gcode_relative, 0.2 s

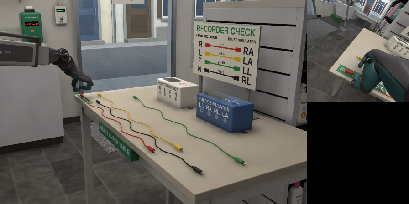R 582 376 871, 0 26 -97, 100 -1 0, 5, tips 17 31 104, 18 65 105, 7 36 87, -9 31 78, -18 32 70. Base. Camera 173 -1234 1270, 43 86 -27, 89 -45 0

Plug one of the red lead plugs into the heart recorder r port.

G91 G1 X0.4 Y4.2 Z-5.1 A0.2 B-0.2 C0.5 S4.7
